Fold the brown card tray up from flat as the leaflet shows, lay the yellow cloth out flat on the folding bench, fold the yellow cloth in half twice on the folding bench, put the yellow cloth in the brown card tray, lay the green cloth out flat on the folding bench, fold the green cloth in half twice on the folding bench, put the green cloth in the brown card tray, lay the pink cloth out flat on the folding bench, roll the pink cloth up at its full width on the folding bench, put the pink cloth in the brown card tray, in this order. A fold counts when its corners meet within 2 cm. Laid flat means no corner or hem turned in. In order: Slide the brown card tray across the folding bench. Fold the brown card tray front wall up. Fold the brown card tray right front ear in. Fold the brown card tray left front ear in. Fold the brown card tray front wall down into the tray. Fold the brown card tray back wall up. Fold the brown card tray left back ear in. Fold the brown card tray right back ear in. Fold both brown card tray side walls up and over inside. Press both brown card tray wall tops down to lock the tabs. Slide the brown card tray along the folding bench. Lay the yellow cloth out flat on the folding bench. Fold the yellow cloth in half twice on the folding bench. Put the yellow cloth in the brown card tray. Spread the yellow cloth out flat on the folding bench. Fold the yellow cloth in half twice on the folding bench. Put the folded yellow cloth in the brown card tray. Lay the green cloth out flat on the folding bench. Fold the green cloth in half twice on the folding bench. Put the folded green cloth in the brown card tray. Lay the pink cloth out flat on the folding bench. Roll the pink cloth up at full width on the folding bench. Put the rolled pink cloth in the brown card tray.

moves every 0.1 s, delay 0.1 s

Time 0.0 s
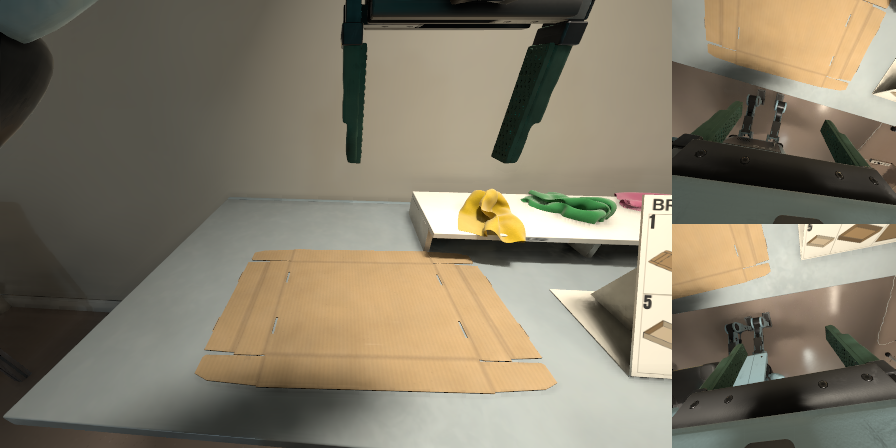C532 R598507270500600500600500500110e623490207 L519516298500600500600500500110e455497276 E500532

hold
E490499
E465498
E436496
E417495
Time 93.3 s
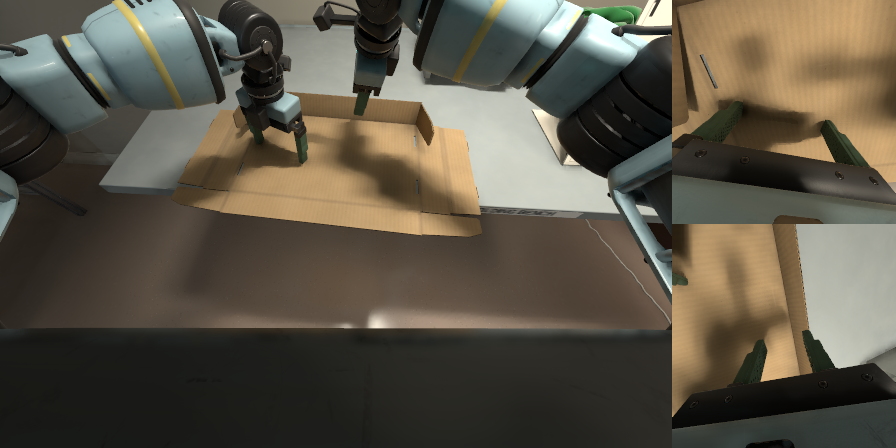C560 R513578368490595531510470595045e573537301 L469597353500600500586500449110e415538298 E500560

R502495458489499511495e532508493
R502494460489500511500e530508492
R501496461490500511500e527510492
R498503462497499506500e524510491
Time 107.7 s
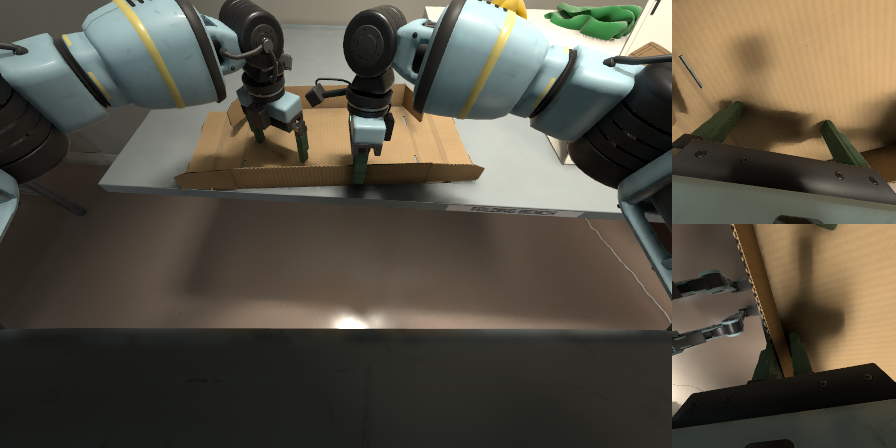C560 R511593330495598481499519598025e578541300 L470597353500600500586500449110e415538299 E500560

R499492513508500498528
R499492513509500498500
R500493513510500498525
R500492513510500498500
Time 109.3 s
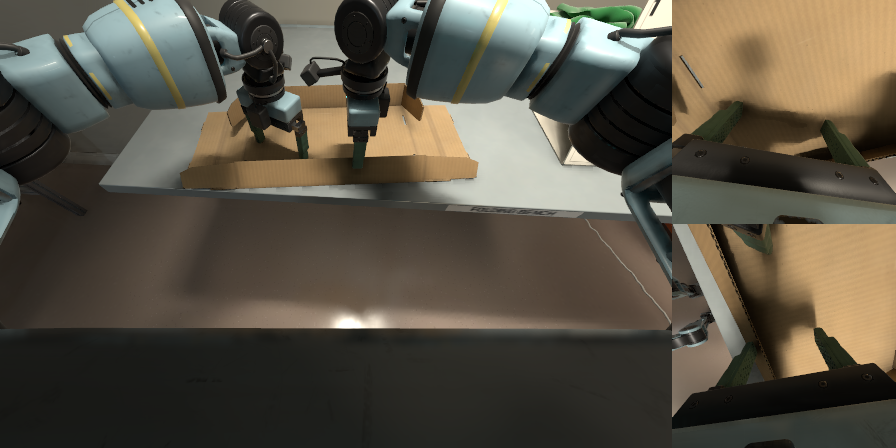C560 R511590345500600504499496600081e575536301 L470597353500600501586500450110e415538299 E500560

R504510510
R504511510
R503512508
hold
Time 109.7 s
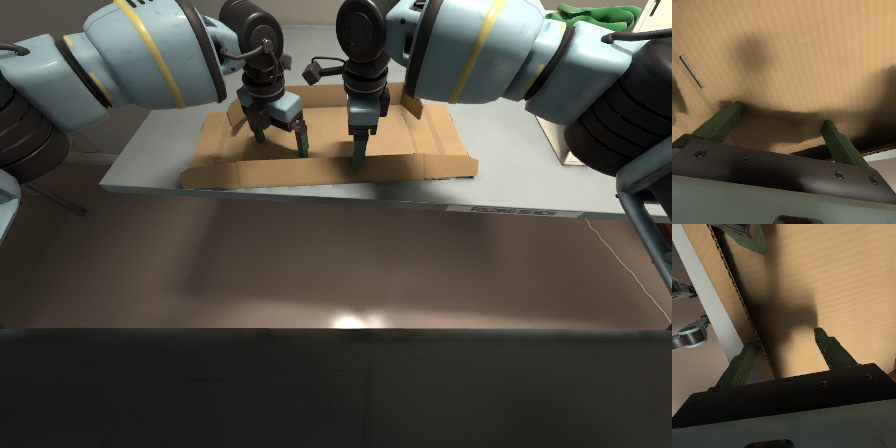C560 R511591347499600503499497600082e574536301 L470597354501600501587500450110e415538299 E500560

R503511506
hold
hold
hold
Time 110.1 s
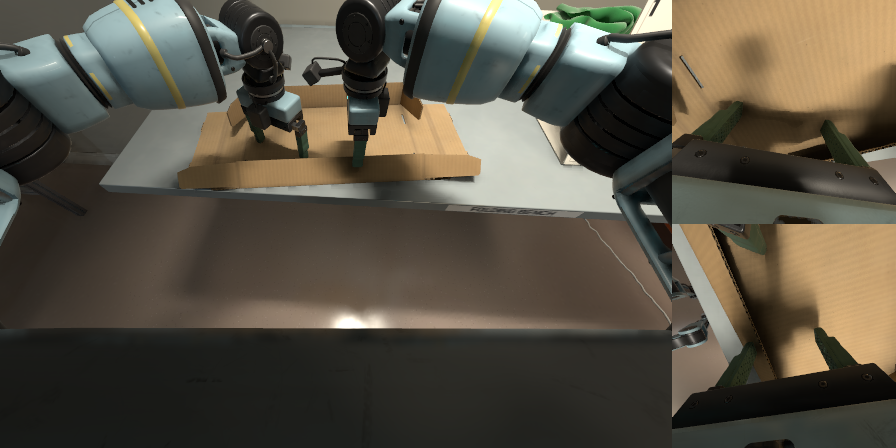C560 R511591348499600503499497600081e574537301 L470597354501600501587500450110e415538299 E500560

hold
hold
hold
hold
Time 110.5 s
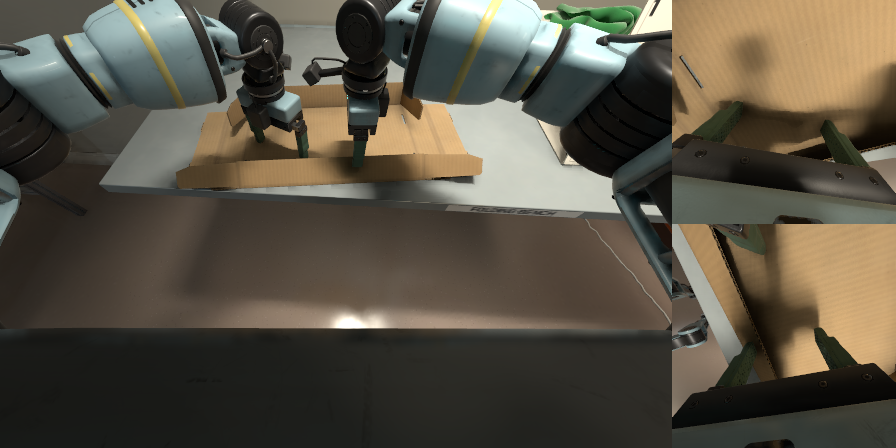C560 R511591348499600503499497600081e574537301 L470597354501600501587500450110e415538299 E500560

hold
hold
hold
R503510505
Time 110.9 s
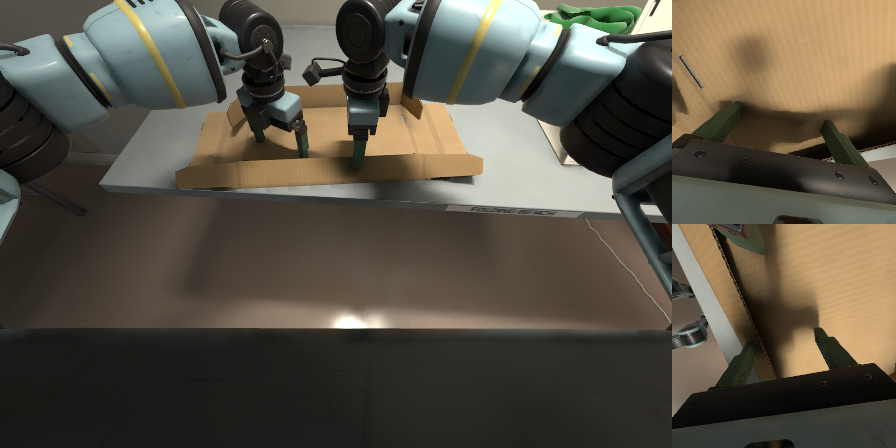C560 R511591348499600503499497600081e574537301 L470597354500600501587500450110e415538299 E500560

R503511505
R503512505
hold
R503507502e504498499
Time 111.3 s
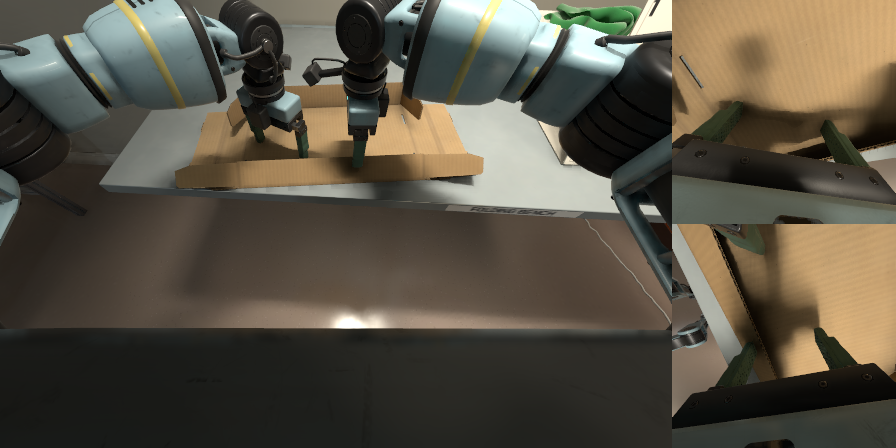C560 R511591348499600503499497600081e573537301 L470597354501600501587500450110e415538299 E500560

R503502498e506495499
R503497494
R503493489
R502494486 L499511499
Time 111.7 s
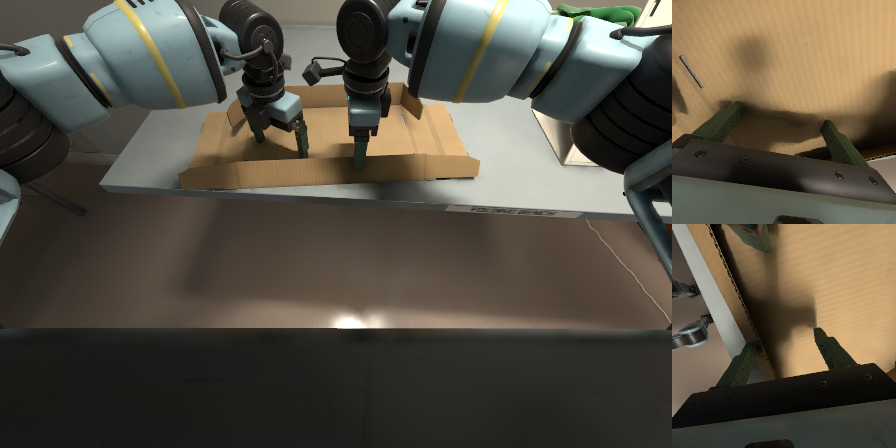C560 R511589345500600504500496600080e575535300 L470597353500600501587500450110e415538299 E500560

R501496484
R501498483 L499510499
R502498483500500500500 L499509499
R502490483 L499508499
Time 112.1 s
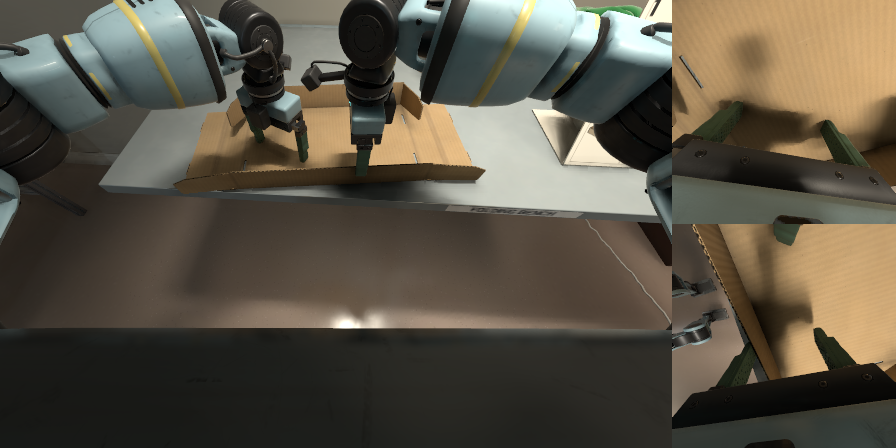C560 R512587337500600505499495600080e580534299 L470597353500600501587500450110e415538298 E500560

R505482483e512487496
R515482482
R528487481499501500480
R536495483499504500500
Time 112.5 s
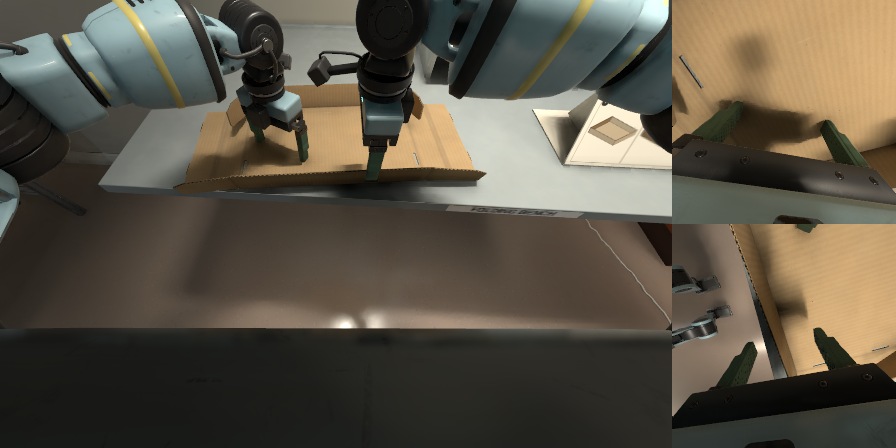C560 R517580329500600506500494600079e586530297 L470597353500600501587500450110e415538298 E500560

R539501486498507500467
R540503488497508500500
R540503489498509500475e535501481
R540504488498509500500e534501479
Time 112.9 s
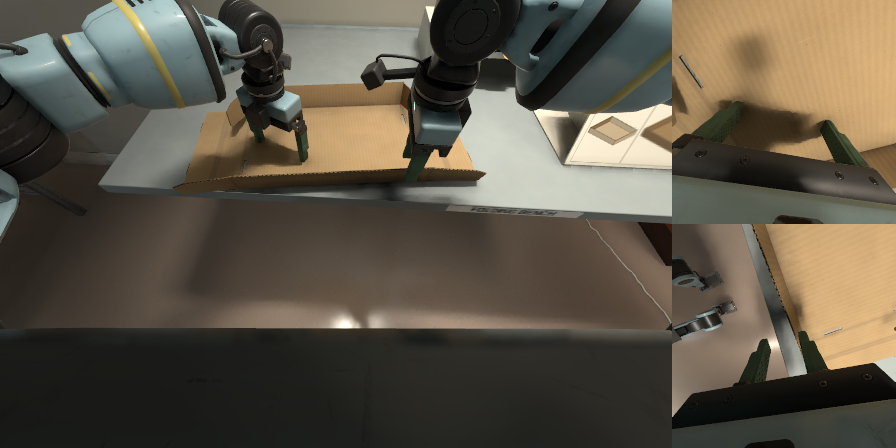C560 R534580323500600503510497599034e603530291 L470597353500600501587500450110e415538298 E500560

R540504488498508500474e533502477
R540504489497509500500e531503476
R537506491498508500500e527505477
R525516495499505500500e518508484
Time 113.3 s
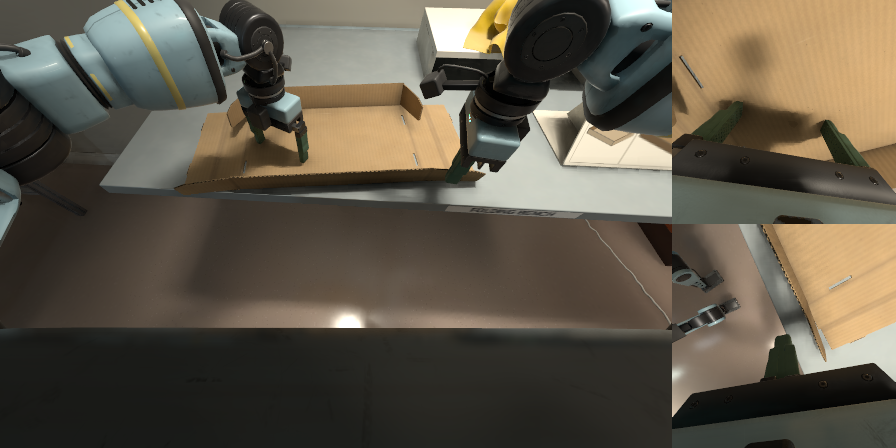C560 R552582318500600501524499597000e618532281 L470598353500600501587500450110e415538298 E500560

R511524499
R504528502
R504527502
R503516501
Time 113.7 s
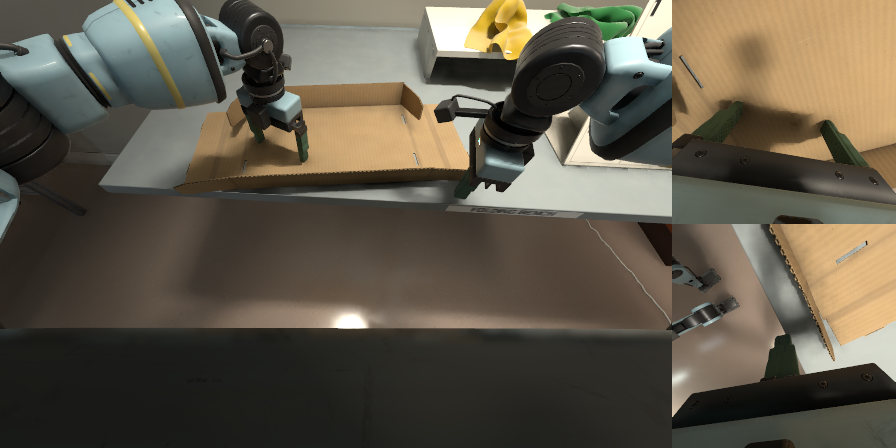C560 R558592317500600500526500596000e623536276 L470597353500600501587500450110e415538298 E500560

R501505501
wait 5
R499500500
hold
hold
hold
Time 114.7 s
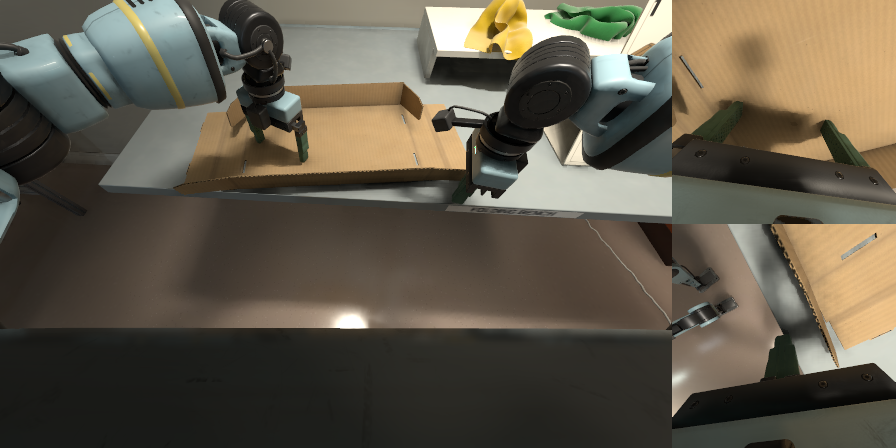C560 R558594317500600500526500596000e623538276 L470597353500600501587500450110e415538298 E500560

R506500511
R512500522
R511500527
R506500530
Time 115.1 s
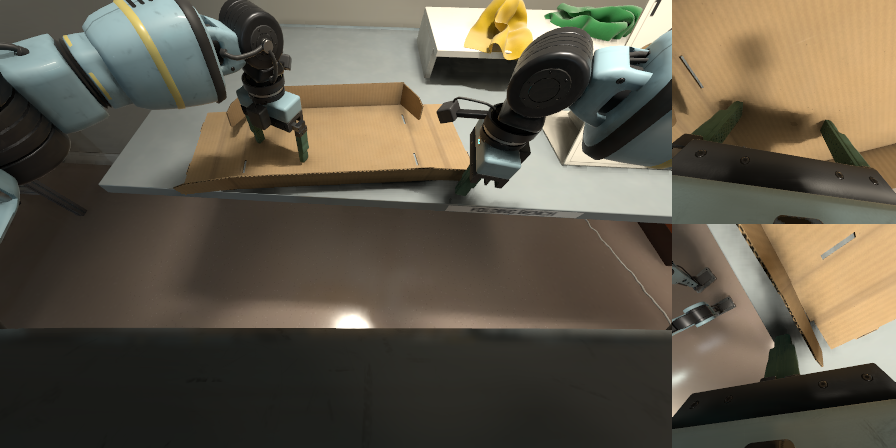C560 R561594323500600500527500596000e623538276 L470597353500600501587500450110e415538298 E500560

R499500532e484497515
R493500533e480496518
R486500532
R480500529500500500500
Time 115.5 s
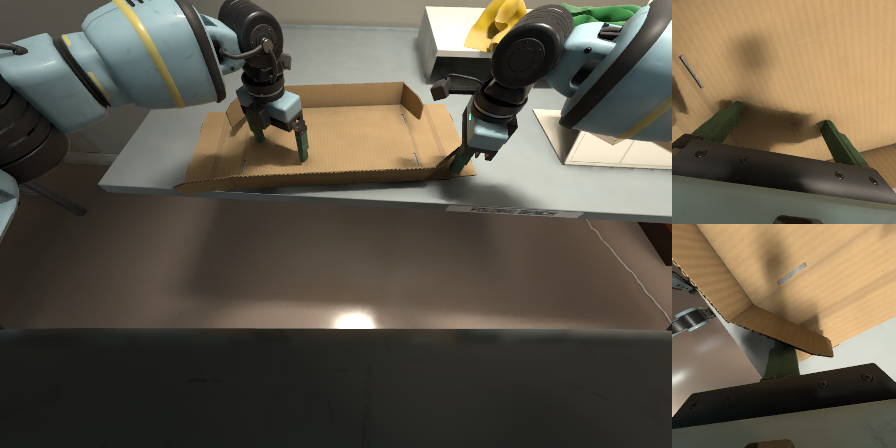C560 R560593337500600500527500596000e617537282 L470597353500600501587500450110e415537298 E500560

R474500524
R472501519
R471501513
R471501506
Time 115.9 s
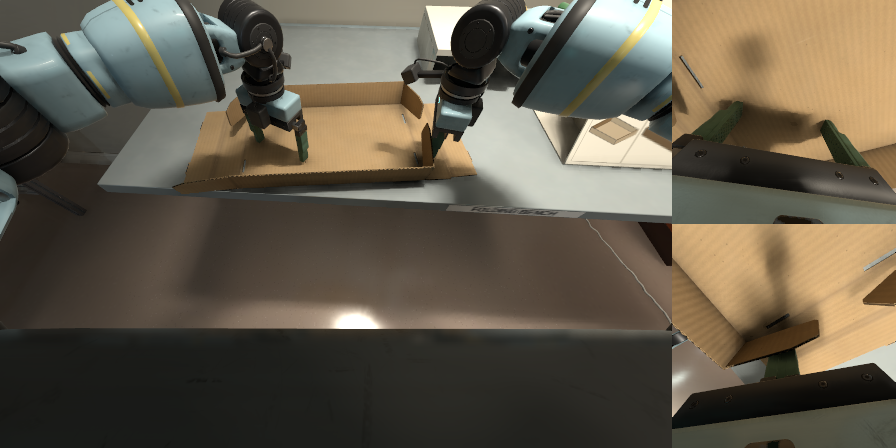C560 R549593346500600500526501596000e604537290 L470597353500600501587500450110e415537298 E500560

R472500499e482497508
R472500494
R474500488
R476501483
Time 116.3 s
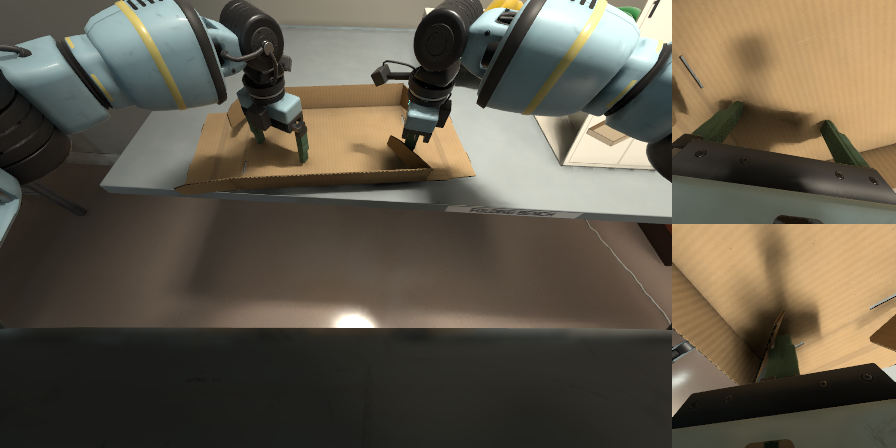C560 R536594345500600500526500596000e595538295 L470598353500600501587500450110e415538299 E500560

R480500481
R485500482
R493500490
hold
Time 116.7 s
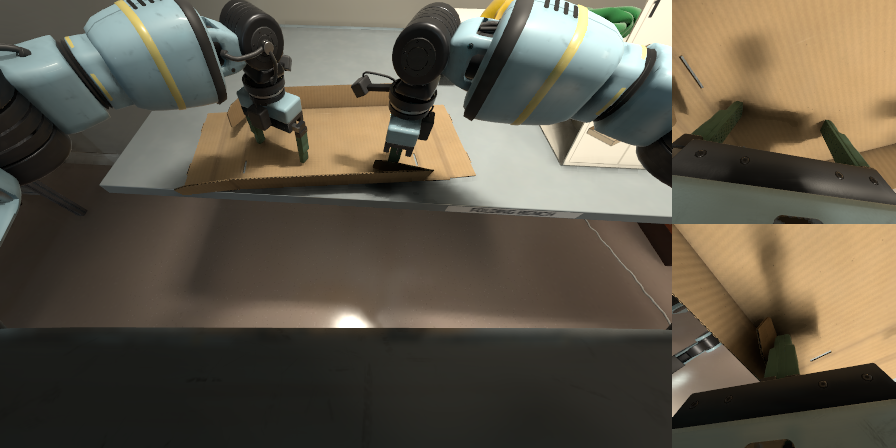C560 R529594337500600500526500596000e594538295 L470598353500600501587500450110e415538299 E500560

R500501500
hold
hold
hold
R509498515
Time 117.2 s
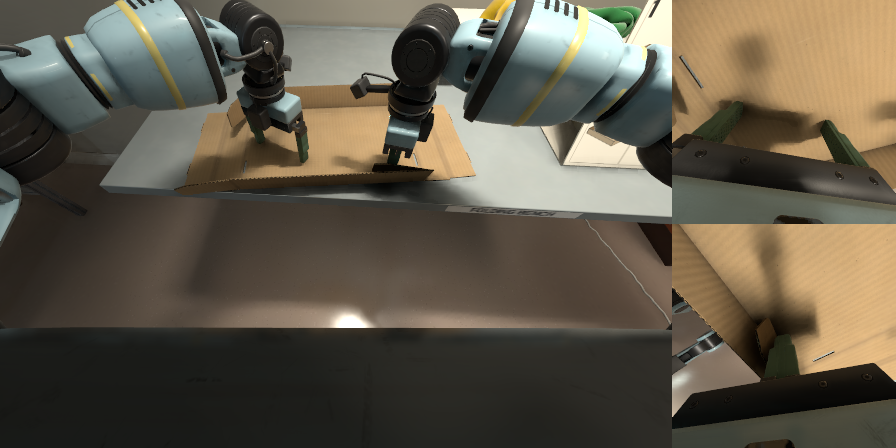C560 R528594337500600500526500596000e594538295 L470598353500600501587500450110e415538298 E500560

R520494528
R528487527e505491498
R533481519e512487495 L499505499
R534472509 L496491499
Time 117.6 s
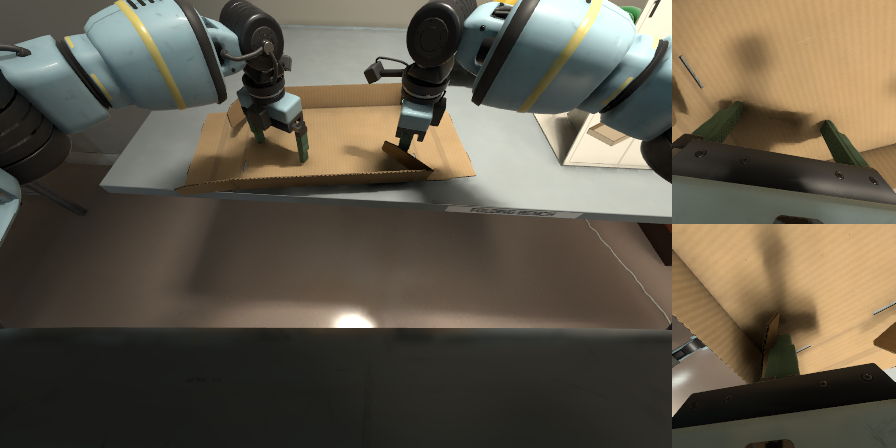C560 R536591345500600500526500596000e595537295 L470598353500600501587500450110e415538298 E500560

R527467500500499500514 L493475498499500500480
R500476489502496500513 L489465495500498500500
R473492480503492499526 L485468491500496500462
R461500478503490499500e489496505 L483471492500495500500
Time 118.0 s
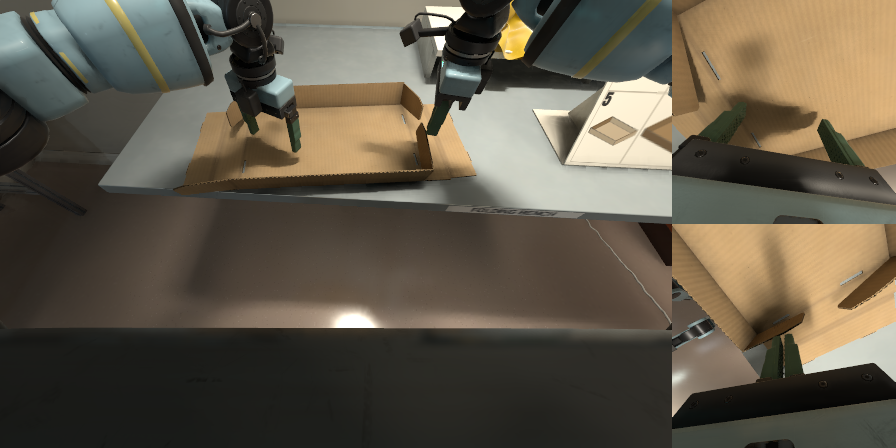C560 R543579344499600502522499598013e600531292 L466587351500600500588500452086e410532296 E500560

R460500477503490499518 L482475492500494500474
R461499476503490499500 L481485479500490500500e473489487
R461498477503490500512 L478495465500487500479
R460499477503490500500 L476502459499486500500
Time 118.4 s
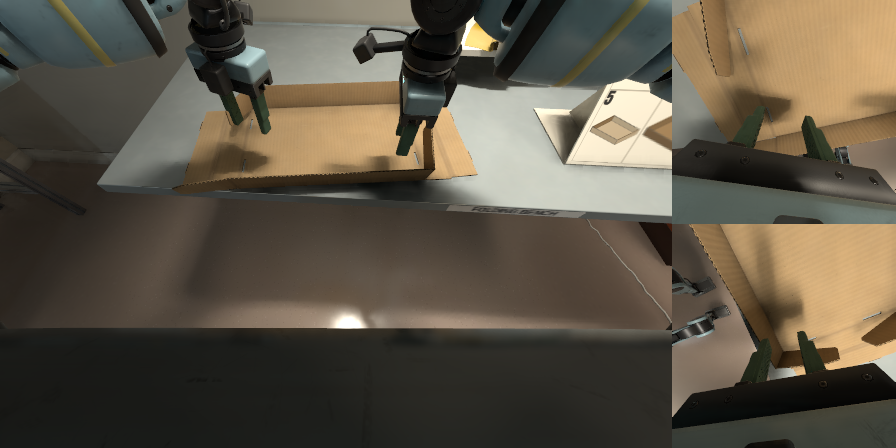C560 R528578335501600506508494599038e595529294 L459578346500600501592500461053e402528293 E500560

R461502479503491500500 L476505458499486500479
R464509488502495500500 L476503458499486500500
R469519496 L475502458499486500479
R481523501 L476502459499486500500
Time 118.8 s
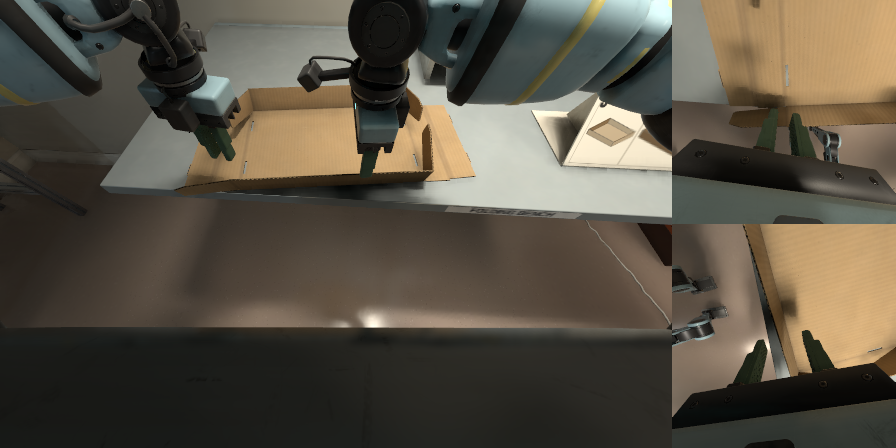C560 R511581327500599510496490599050e584530298 L448580328500600500598500482018e385529283 E500560

R493522502e494507502 L478505461499487500500e472501471
R500520502e500509501 L486516475499492500500
R500518502 L493528490
R500512502 L495534497
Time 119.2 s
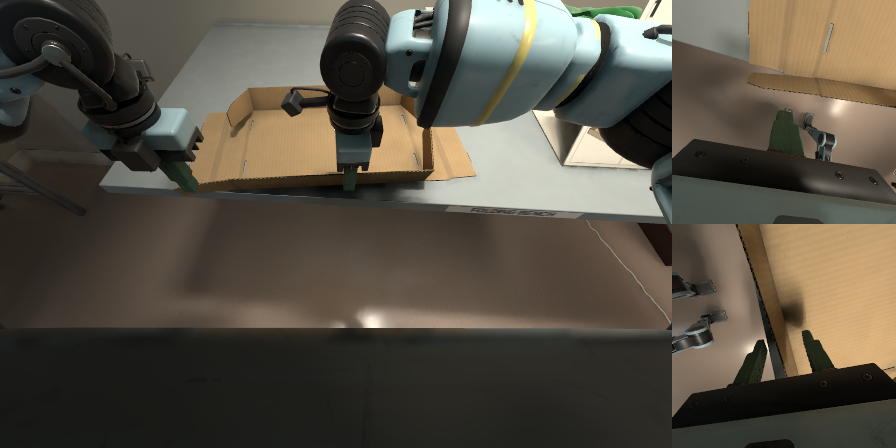C560 R506589327500599510496490599050e580533299 L439582312500600500600500499000e374530272 E500560

L495531498500500500500
L497518498
L499506499
hold
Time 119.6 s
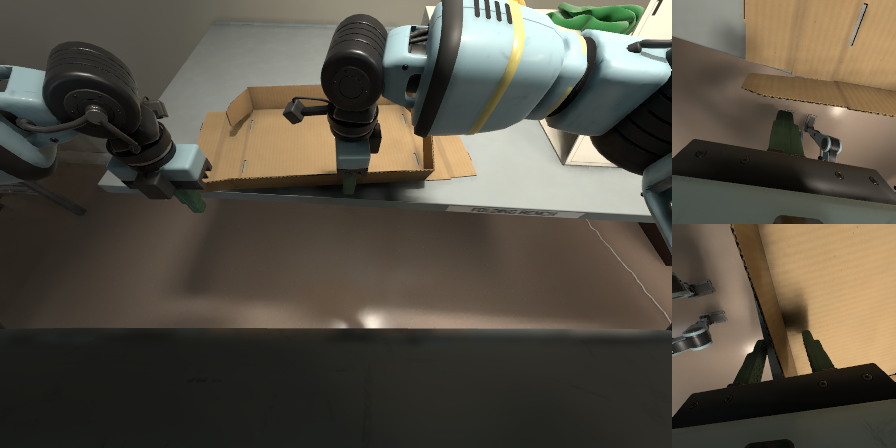C560 R506592328500599510496490599050e580535299 L438594311500600500600500499000e372535270 E500560

hold
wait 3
R501500499
hold
hold
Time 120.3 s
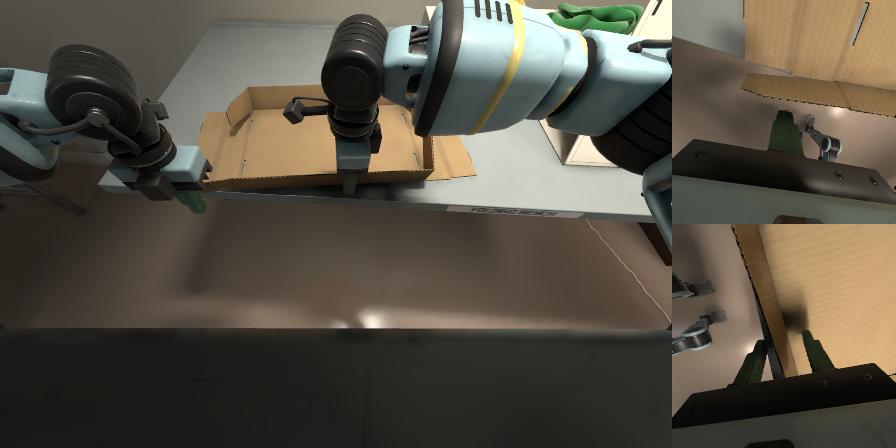C560 R506592327500599510496490599050e580535299 L437594311500600500600500499000e372536270 E500560

hold
R500500500500500500460
R500500500500500500460
R500500500500500500460
R500500500500500500468
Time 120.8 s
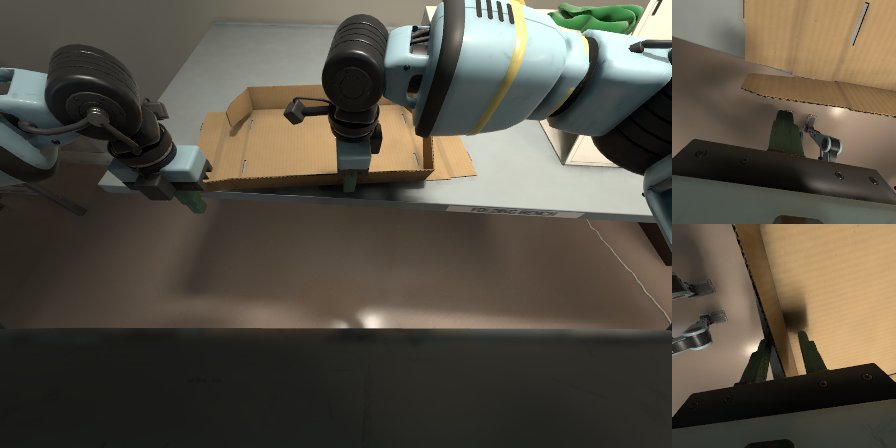C560 R506592327500599510496490599032e580535299 L437594311500600500600500499000e372536270 E500560

hold
hold
hold
hold
hold
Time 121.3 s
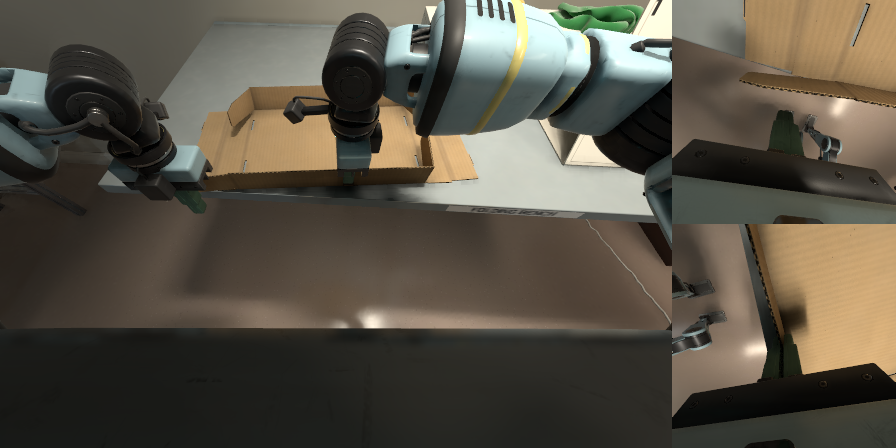C560 R506592327500599511496489599002e580535299 L437594311500600500600500499000e372536270 E500560

hold
R500503500 L492500512e500497500
R500505500 L485500523e500497500
L486500529e503499504
L491500530e508499509
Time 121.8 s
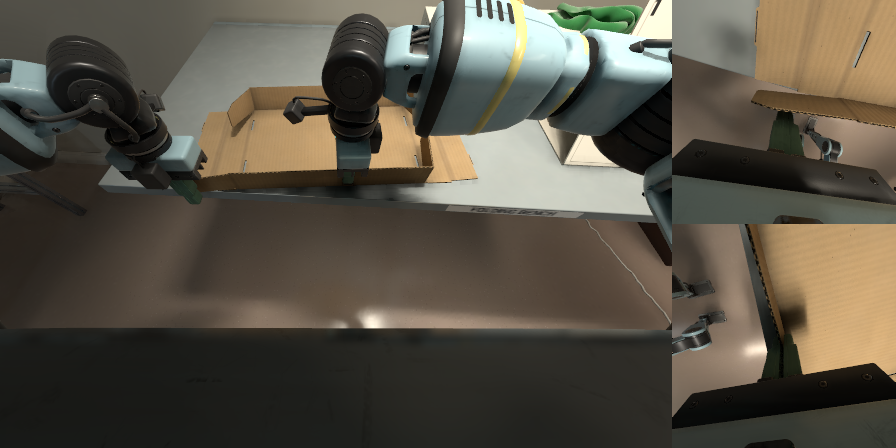C560 R506592328500599511496489599002e580535299 L433594318500600500600500499000e372535270 E500560

L497499530
L503499529
L509500529
L515500529
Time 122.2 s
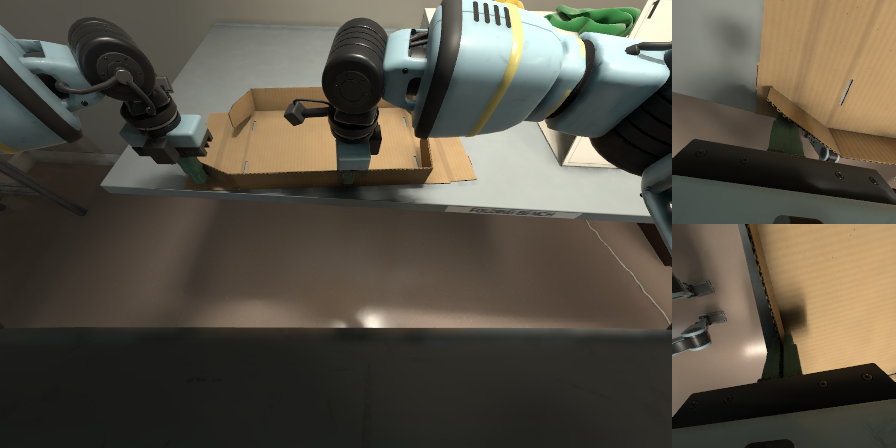C560 R506593328500599511496489599002e580535299 L433595331500600500600500499000e377536276 E500560

L522500526
L528500522
L531501515
L532501509
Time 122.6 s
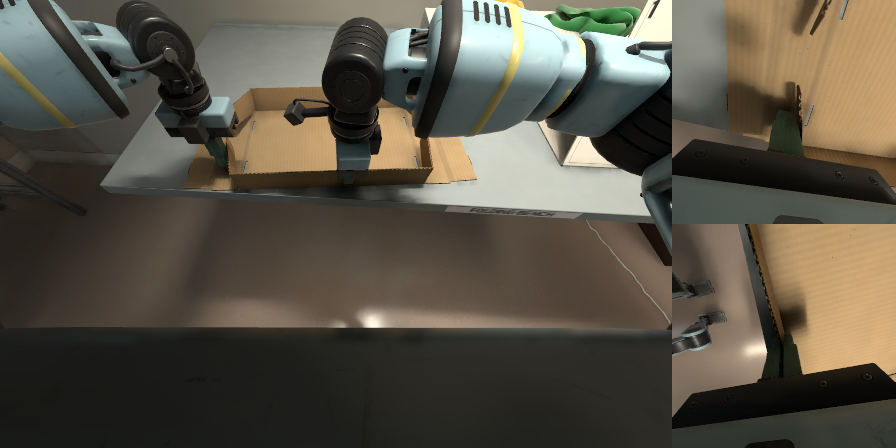C560 R506593328500599511496489599002e580535299 L443595341500600500600500499000e388536285 E500560

L531501502
L530501497e517497510
L527501491
L524500485
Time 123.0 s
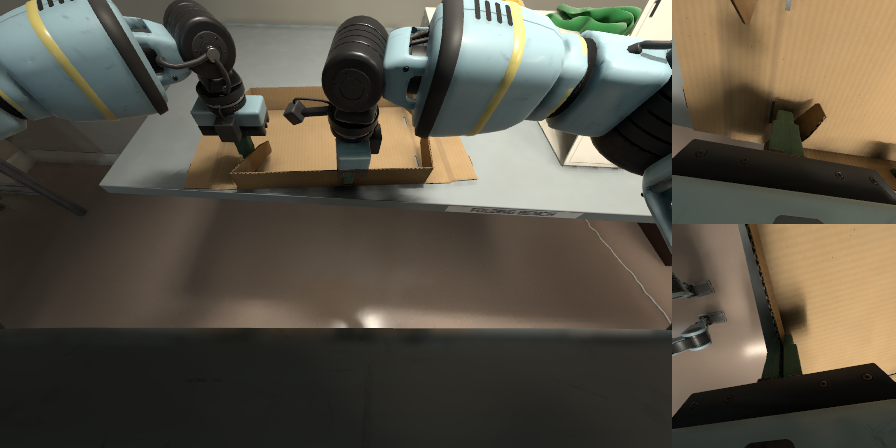C560 R506592328500599511496489599002e580535299 L457594341500600500600500499000e397535291 E500560

L520500482
L516500482
L509500488
hold
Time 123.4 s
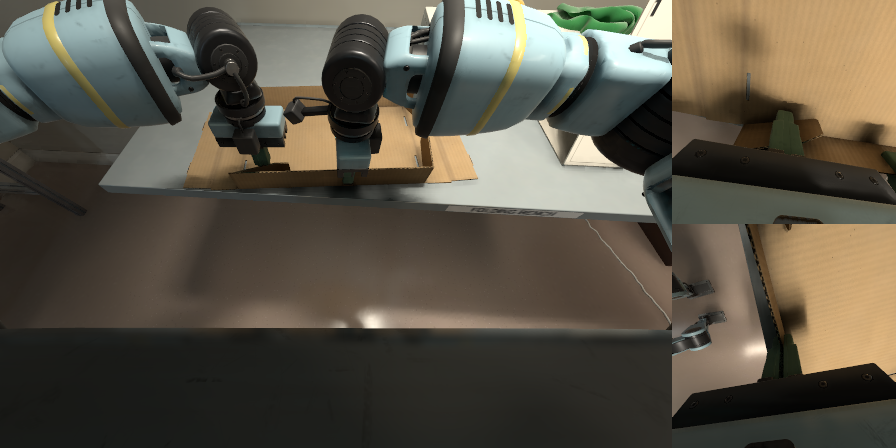C560 R506592328500599511496489599002e580535299 L465594333500600500600500499000e400535292 E500560

hold
hold
hold
L489498515
L477495528
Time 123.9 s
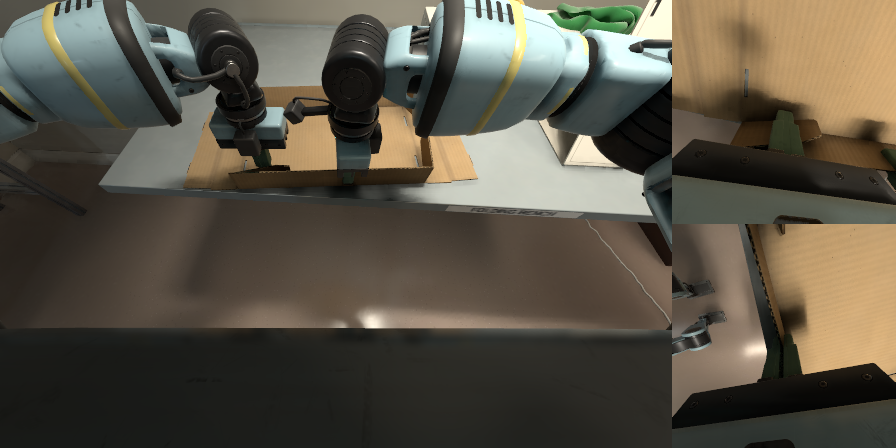C560 R506592328500599511496489599002e580535299 L465594333500600500600500499000e400535292 E500560

L468488524
L464480514
L463470505
L464466497500500499500e477483484
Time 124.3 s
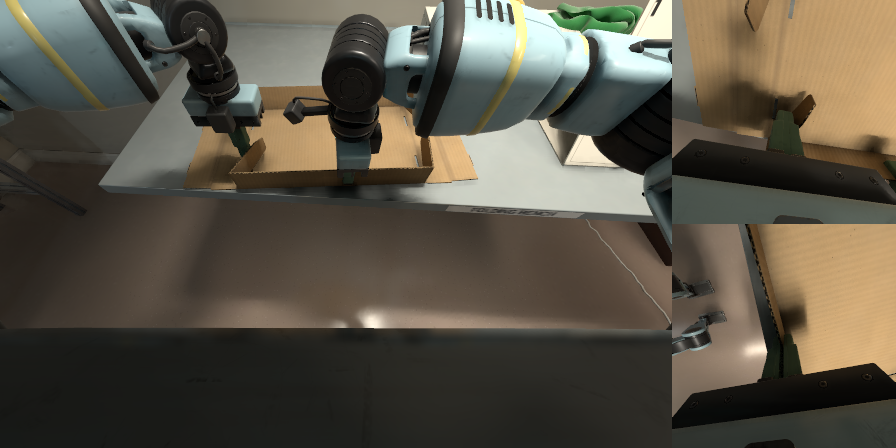C560 R506592328500599511496489599002e580535299 L453589342500600500600500499000e396533290 E500560

R500504500 L465475485500500495500
R500503500 L465487473500500491500
L463492467499500489500
R500502500 L465492469499500490500
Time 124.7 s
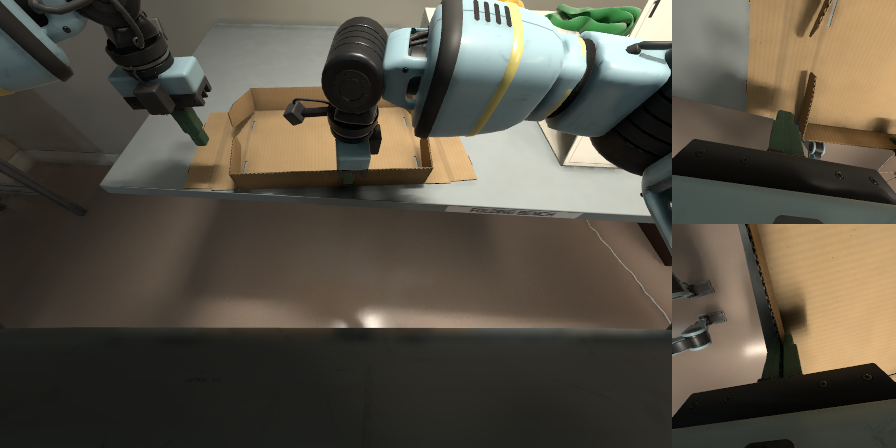C560 R506592328500599511496489599002e580535299 L437578336508600500600492499000e381530279 E500560

L479495481500500494500
L494498494
hold
hold
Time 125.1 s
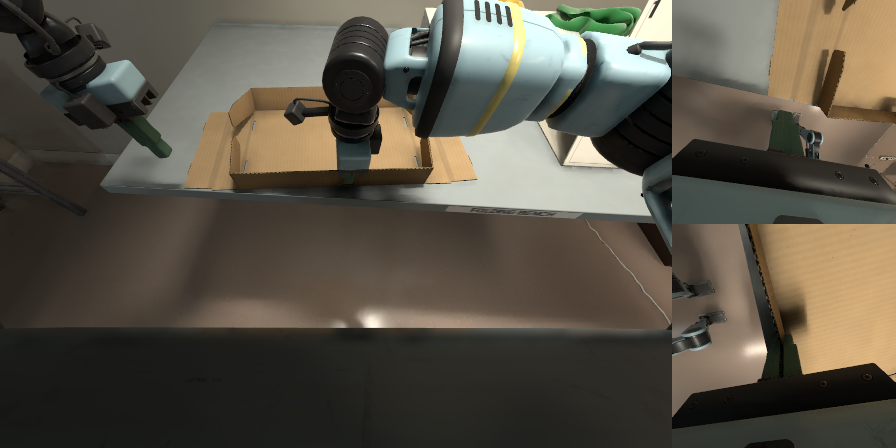C560 R506592328500599511496489599002e580535299 L427576327517598501598483499000e370532267 E500560

hold
hold
R500502493501501500500
R500502486502502500500
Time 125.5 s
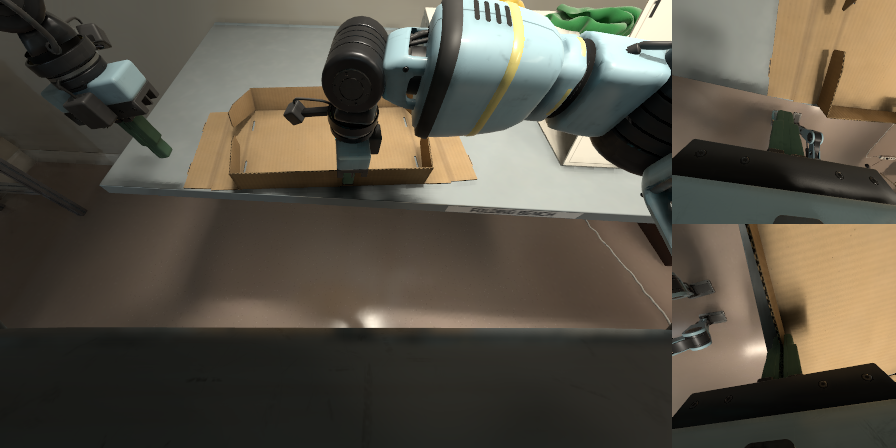C560 R506592327500599511496489599002e580535299 L427576327517599500599483499000e370532267 E500560

R501502483502502500500
R501502483502503500500
R501501483503503500500
R501501483503502500500
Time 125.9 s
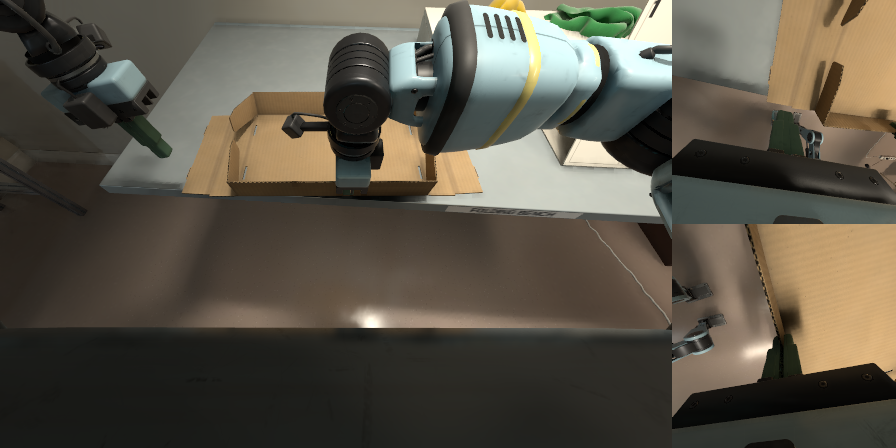C560 R506592320500599516501484599002e582535299 L427576328517599500599483499000e370532267 E500560

R501501482502502500500
R501501482502503500500
R501501483502503500500
R501500485502502500500
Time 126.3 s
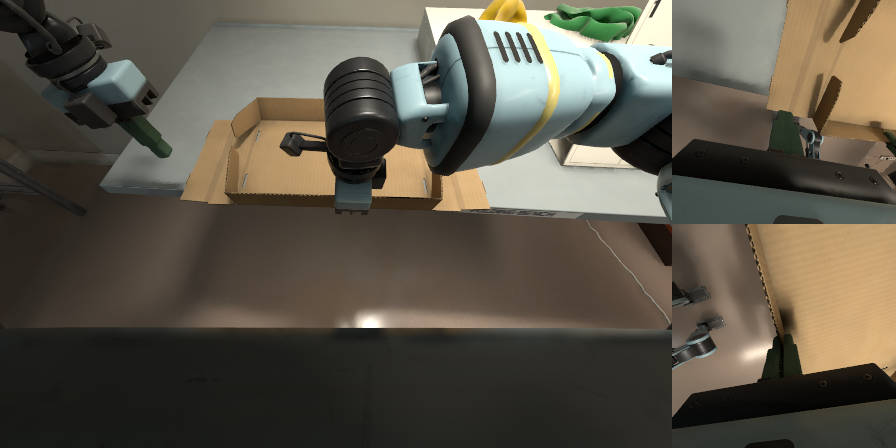C560 R506592313501598521505479598002e583534298 L427576328517599500599483499000e370532267 E500560

R501500491501501500500
hold
hold
hold
R500500500500500500538
